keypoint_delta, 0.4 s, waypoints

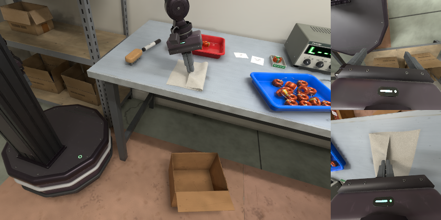R 117 335 580, 35 93 -8, -91 36 20, 2. L -709 579 777, 3 100 9, -87 -2 49, 110. Camera 1073, 5 69 72, 100 -7 0

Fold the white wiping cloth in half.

R433512515533481492528491493 L500500500500500500500500500
